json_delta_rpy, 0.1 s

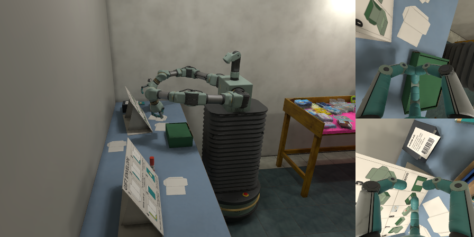R 687 -402 170, 66 -2 -75, -75 2 -67, 36, tips 0 -26 133, 22 13 133, -23 13 133. L 581 58 154, -27 -38 -88, -60 -65 46, 0, tips 0 7 133, 5 -3 134, -5 -2 133. Base. Camera 693 1817 896, -12 -91 -40, -99 13 0

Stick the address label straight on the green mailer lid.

{"left": {"grip": 0.07}, "base": {"forward": 4.0, "left": -24.0, "turn_left": 0.1}}
